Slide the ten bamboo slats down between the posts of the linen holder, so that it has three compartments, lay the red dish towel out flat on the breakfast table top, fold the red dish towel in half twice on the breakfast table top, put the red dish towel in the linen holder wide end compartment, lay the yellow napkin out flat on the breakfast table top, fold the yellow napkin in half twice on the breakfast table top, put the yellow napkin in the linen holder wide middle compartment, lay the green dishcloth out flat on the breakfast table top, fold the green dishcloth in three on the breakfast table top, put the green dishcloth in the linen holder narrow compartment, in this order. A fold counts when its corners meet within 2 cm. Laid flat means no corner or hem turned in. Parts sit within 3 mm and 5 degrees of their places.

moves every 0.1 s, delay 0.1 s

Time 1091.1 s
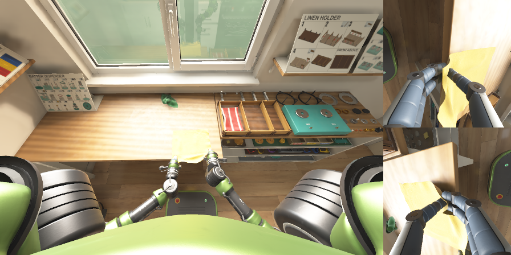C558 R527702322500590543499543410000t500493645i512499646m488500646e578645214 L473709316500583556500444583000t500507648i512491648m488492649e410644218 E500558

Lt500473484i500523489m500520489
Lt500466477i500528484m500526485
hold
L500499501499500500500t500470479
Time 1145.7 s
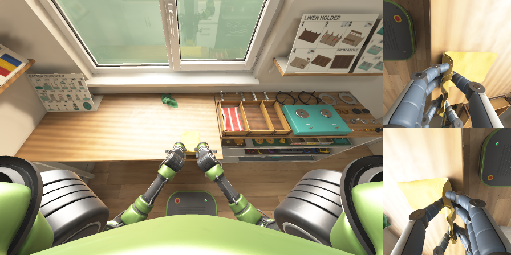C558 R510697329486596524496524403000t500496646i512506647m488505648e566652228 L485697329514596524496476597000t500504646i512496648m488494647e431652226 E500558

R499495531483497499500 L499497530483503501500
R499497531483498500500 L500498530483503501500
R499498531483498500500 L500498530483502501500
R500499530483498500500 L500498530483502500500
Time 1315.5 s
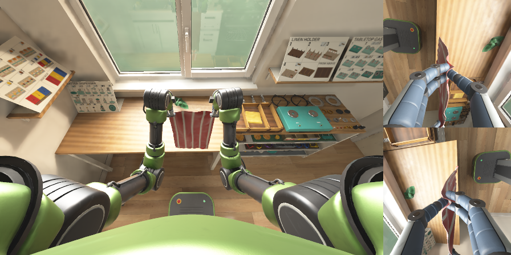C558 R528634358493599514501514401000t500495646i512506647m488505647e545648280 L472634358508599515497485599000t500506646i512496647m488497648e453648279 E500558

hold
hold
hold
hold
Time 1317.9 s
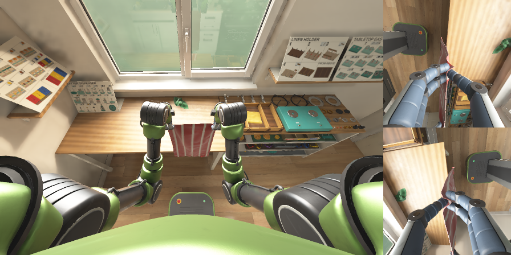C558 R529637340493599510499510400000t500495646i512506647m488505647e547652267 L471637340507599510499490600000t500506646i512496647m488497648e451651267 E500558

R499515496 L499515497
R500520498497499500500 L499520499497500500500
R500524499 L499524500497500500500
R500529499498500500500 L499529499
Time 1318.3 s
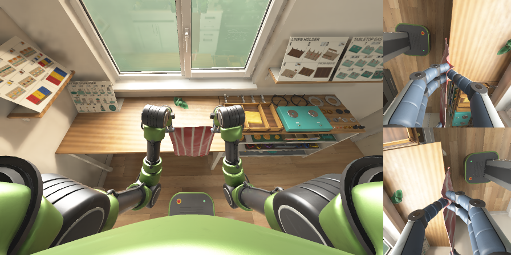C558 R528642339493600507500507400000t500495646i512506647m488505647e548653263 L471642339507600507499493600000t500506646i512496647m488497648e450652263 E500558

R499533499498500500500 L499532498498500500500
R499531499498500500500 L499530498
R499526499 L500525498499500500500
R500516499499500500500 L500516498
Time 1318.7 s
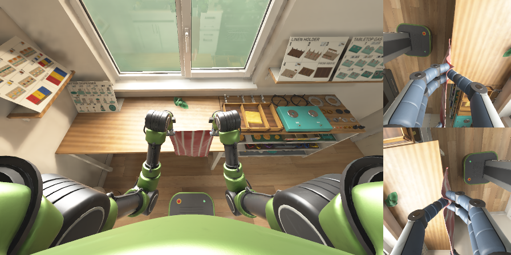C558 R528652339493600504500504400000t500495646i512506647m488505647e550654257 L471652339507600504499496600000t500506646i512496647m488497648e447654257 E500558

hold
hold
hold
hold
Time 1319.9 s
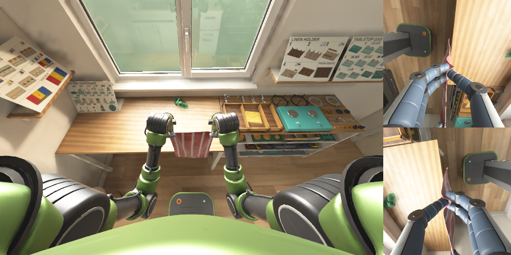C558 R528655339493600504500504400000t500495646i512506647m488505647e551654254 L471655338507600504499496600000t500506646i512496647m488497648e446654254 E500558

hold
hold
hold
hold
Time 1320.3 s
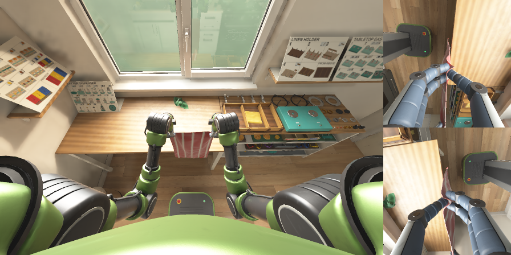C558 R528655339493600504500504400000t500495646i512506647m488505647e551654254 L471655338507600504499496600000t500506646i512496647m488497648e446654254 E500558

hold
hold
hold
R500502499 L500502499
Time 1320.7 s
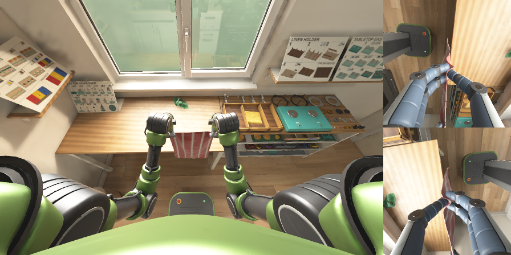C558 R528655339493600504500504400000t500495646i512506647m488505647e551654254 L471655338507600504499496600000t500506646i512496647m488497648e446654254 E500558

R500507499e500508501 L500507499e500508501
R500514498e500515501 L500515499e500515502
R500522498e500523501 L500522499e500523502
R500528499e500527499 L500528499e500527500
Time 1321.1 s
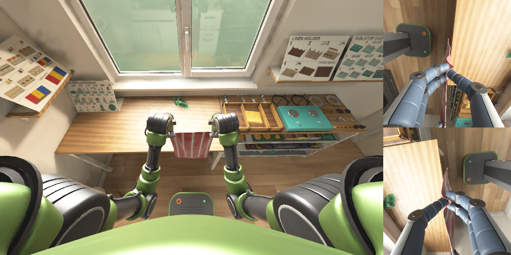C558 R528656339493600504500504400000t500495646i512506647m488505647e551653254 L471655339507600504499496600000t500506646i512496647m488497648e446653254 E500558

R500533499e501529497 L500533499e499529498
R500534499e501530497 L500534498e499530497
R500532499e500530499 L500532498e499530499
R500529499e500530500 L500529498e500530501
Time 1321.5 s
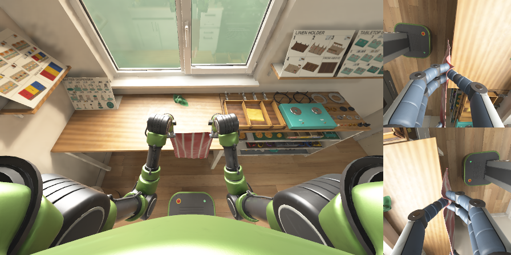C558 R528657339493600504500504400000t500495646i512506647m488505647e551653253 L471657338507600504499496600000t500506646i512496647m488497648e446653253 E500558

R500529499e500529501 L500528499e500529502
R500528499e500529501 L500528499e500529501
R500529499e500529500 L500529499e500529501
R500529499e500529501 L500529499e500529501
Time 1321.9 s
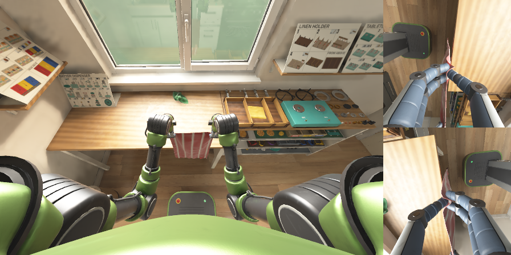C558 R528657339493600504500504400000t500495646i512506647m488505647e551653253 L471657338507600504499496600000t500506646i512496647m488497648e446653253 E500558

R500528499e500529501 L500529499e500529501
R500527499e500529501 L500527499e500529502
R500527499e500529501 L500527499e500529502
R500528499e500529501 L500528499e500529501
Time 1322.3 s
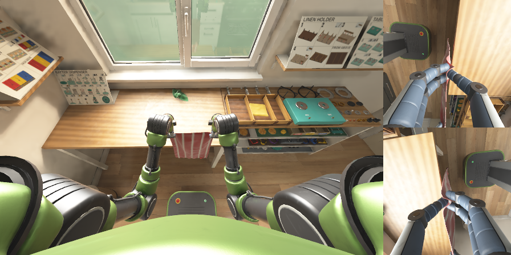C558 R528657339493600504500504400000t500495646i512506647m488505647e551653253 L471657338507600504499496600000t500506646i512496647m488497648e446653253 E500558

R500528499e500529501 L500528499e500529501
R500528499e500529501 L500528499e500529501
R500525499e499529503 L500525499e501529503
R500520499e498526505 L500520499e502526506
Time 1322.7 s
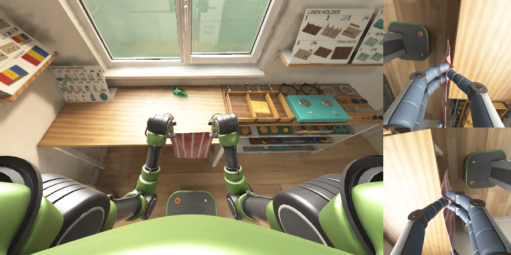C558 R528657339493600504500504400000t500495646i512506647m488505647e551653253 L471657339507600504499496600000t500506646i512496647m488497648e446653253 E500558

R500512499e499518505 L500512499e502518505
hold
hold
hold
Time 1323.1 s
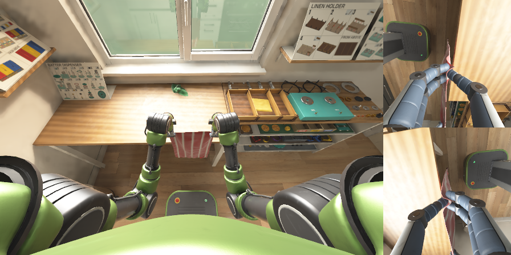C558 R528655339493600504500504400000t500495646i512506647m488505647e551654255 L471655338507600504499496600000t500506646i512496647m488497648e447654255 E500558

R500502498 L500502499
R499510499499500500500 L500510500498500500500
R499520500497500500500 L500520501497500500500
R499533501495500500500 L500532502495500500500
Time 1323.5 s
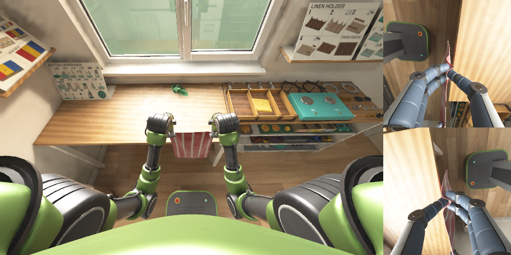C558 R528656339493600503500503400000t500495646i512506647m488505647e551654254 L471656339507600503499497600000t500506646i512496647m488497648e446654255 E500558

R500543502494499500500 L500542502494501500500
R500548502493499500500 L501547503493501500500
R500548503493499500500 L500548503492501500500
R500546504492500500500 L500546503492500500500
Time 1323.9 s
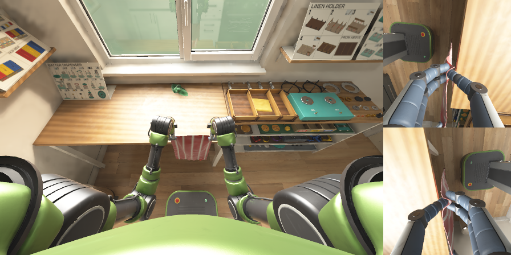C558 R528670340493600496501496400000t500495646i512506647m488505647e552654251 L471669340506600496500504600000t500506646i512496647m488497648e446654252 E500558

R500543506491500500500 L500544504491500500500
R500541508491500500500 L500543507491500500500
R500539510491499500500 L500541510491501500500
R500536513490499500500 L500537513491501500500
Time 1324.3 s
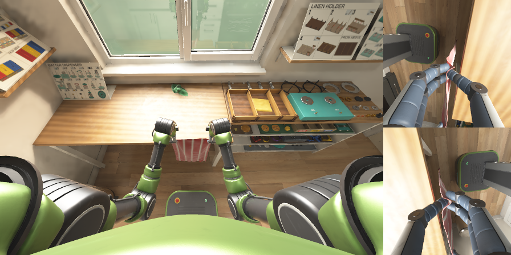C558 R528683342493599486501486401000t500495646i512506647m488505647e552654252 L471683341506599486500514599000t500506646i512496647m488497648e445654253 E500558

R501532516490499500500 L500531516491501499500
R501527521491499500500 L499526521491500500500
R501522525492500500500 L499521528492500500500
R501519532493500500500 L499519535493500500500
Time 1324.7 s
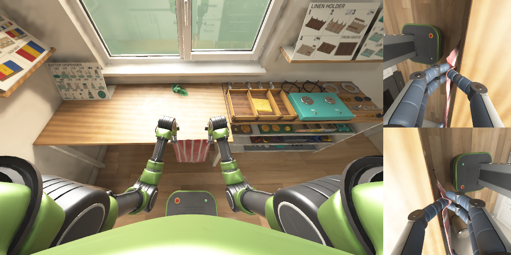C558 R528694347494597475502476403000t500495646i512506647m488505647e551653260 L471693347507597476501524597000t500506646i512496647m488497648e447653259 E500558

R501518538494500500500 L499518541494501500500
R501514542494499500500 L498514543494501500500
R500510544495499500500 L498510543495501500500
R499506542 L499506540496500500500
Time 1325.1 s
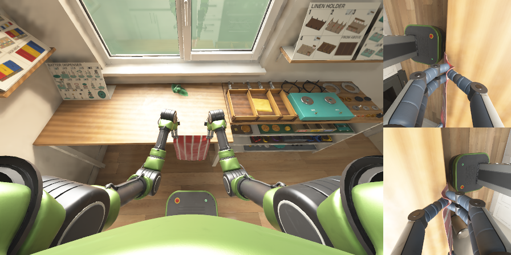C558 R528699357494595469502469405000t500495646i512506647m488505647e548650273 L471699357506595469502531595000t500506646i512496647m488497648e449650274 E500558

R498504540498500500500 L499505537
R499503538 L500504534
R499502536 L501503533500500500500
R500501534500500500500 L501502532
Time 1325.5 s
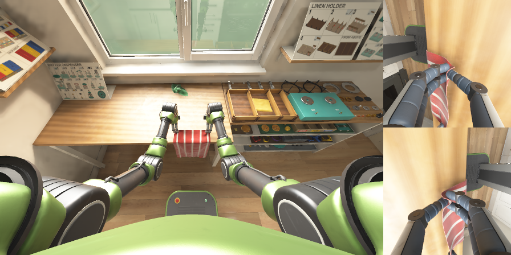C558 R528701371494593465502465406000t500495646i512506647m488505647e546644287 L470701371506593465502535594000t500506646i512496647m488497648e451644287 E500558

R500501532 L501501531
R500500527 L501500527500500500500
R500500521500500500500 L500500521
R500499512 L500499512
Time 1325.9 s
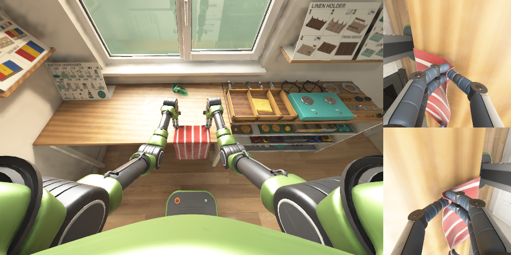C558 R528702381494593464503464407000t500495646i512506647m488505647e545637298 L471702380506593464502536593000t500506646i512496647m488497648e452638297 E500558

hold
hold
hold
hold
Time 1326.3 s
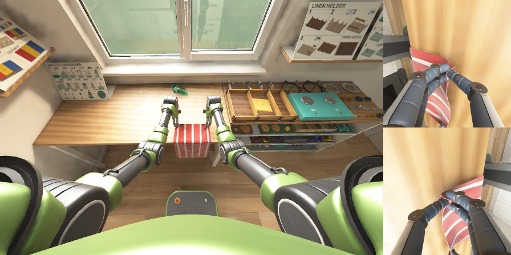C558 R528702384494593464502464407000t500495646i512506647m488505647e545635301 L471702383506593464502536593000t500506646i512496647m488497648e453635301 E500558

hold
hold
L500499500
L500499500
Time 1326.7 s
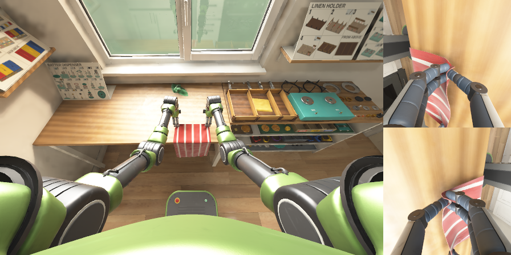C558 R528702384494593464502464407000t500495646i512506647m488505647e545635301 L471702383506593464502536593000t500506646i512496647m488497648e453635301 E500558

hold
hold
hold
hold
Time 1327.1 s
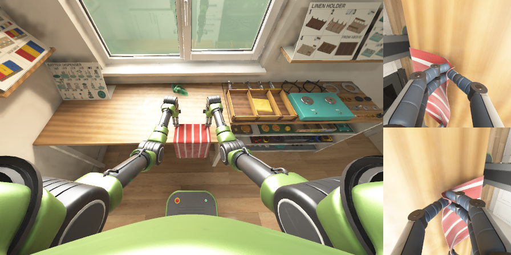C558 R528702384494593464502464407000t500495646i512506647m488505647e545635301 L471702383506593464502536593000t500506646i512496647m488497648e453635301 E500558

hold
B504500500
B512500500
L500500500 B522500500
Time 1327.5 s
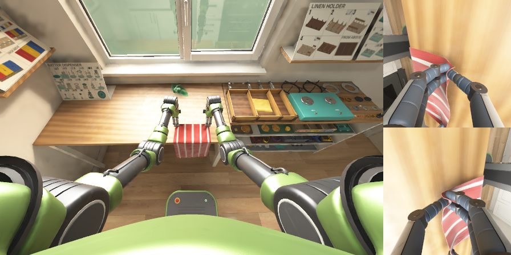C558 R528702384494593465502465407000t500495646i512506647m488505647e545635302 L471702383506593465502535594000t500506646i512496647m488497648e453635301 E500558

B531499500
B538499500
R501501501 B544499500
B549499500
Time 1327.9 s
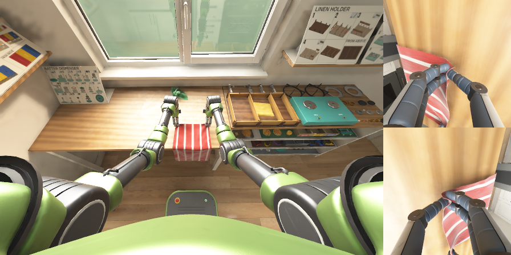C558 R528702385494593464502464407000t500495646i512506647m488505647e545634303 L471702384506593464502536593000t500506646i512496647m488497648e453634303 E500558

B552499500
B552499499
R500499499 B551499499
B549498500
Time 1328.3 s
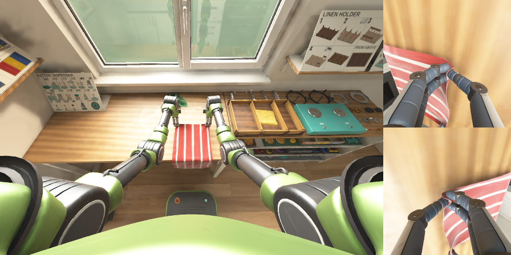C558 R528702384494593464502464407000t500495646i512506647m488505647e545635299 L471702383506593464502536593000t500506646i512496647m488497648e453635298 E500558

B544499500
B538499500
B530500500
B522499500
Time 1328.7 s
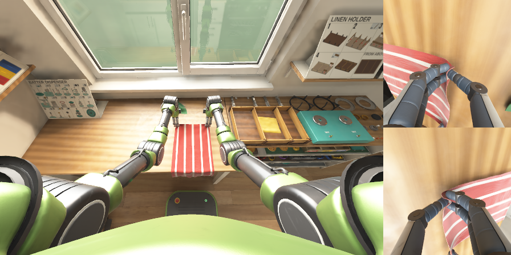C558 R528702383494593464502464407000t500495646i512506647m488505647e545635298 L471702382506593464502536593000t500506646i512496647m488497648e453635298 E500558

B512500500
hold
hold
hold
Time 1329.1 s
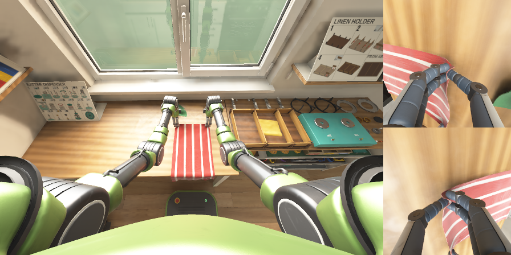C558 R528702383494593464503464407000t500495646i512506647m488505647e545635300 L471702382506593464502536593000t500506646i512496647m488497648e453635300 E500558

hold
hold
hold
hold
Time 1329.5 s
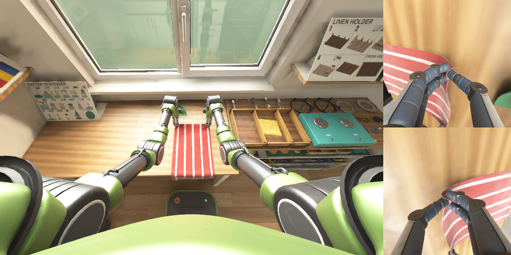C558 R528702384494593464503464407000t500495646i512506647m488505647e545635302 L471702383506593464502536593000t500506646i512496647m488497648e453635301 E500558

hold
hold
hold
hold
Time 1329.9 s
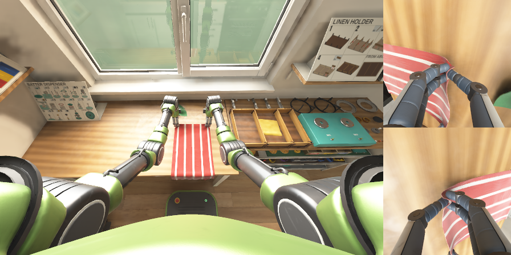C558 R528702384494593464502464407000t500495646i512506647m488505647e545635302 L471702383506593464502535593000t500506646i512496647m488497648e453635301 E500558

hold
hold
hold
hold
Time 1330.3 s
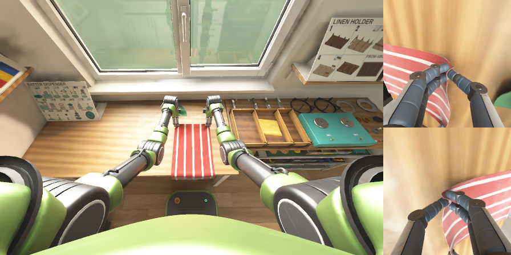C558 R528702384494593464502464407000t500495646i512506647m488505647e545635301 L471702383506593464502536593000t500506646i512496647m488497648e453635301 E500558

R500500502 L500500503
R500501506 L500501508
R500504513501500500500 L500501516501500500500
R501506517 L500502521
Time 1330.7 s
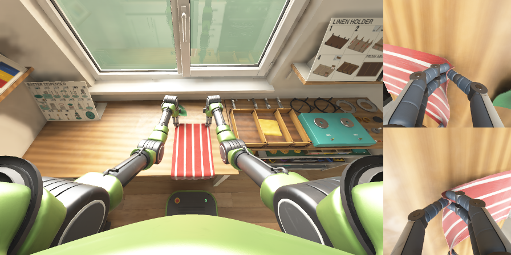C558 R528702385494593464503464407000t500495646i512506647m488505647e545634303 L471702385506593464502536593000t500506646i512496647m488497648e453634302 E500558

R501506520502500500500 L500503523502500500500
R501505519503500500500 L500503522503500500500
R501504517 L500504519
R500503515503500500500 L501504516503500500500
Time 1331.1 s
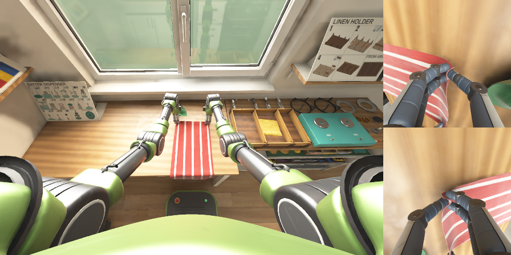C558 R528704391494594466503466406000t500495646i512506647m488505647e544629308 L471704392506594466502534594000t500506646i512496647m488497648e454627309 E500558

R500502511503500500500 L500504511503500500500
R500501508 L500503507
R500500504
L500500500
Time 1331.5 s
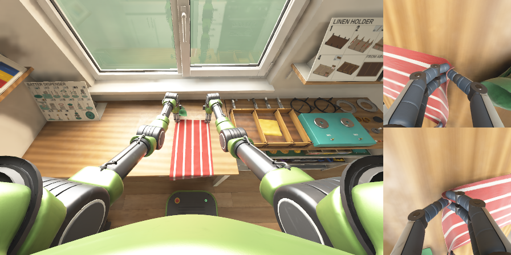C558 R528706395494595468503468405000t500495646i512506647m488505647e544625312 L471705396506595468502532595000t500506646i512496647m488497648e454622314 E500558

L500500498501500500500
L500499498
hold
hold
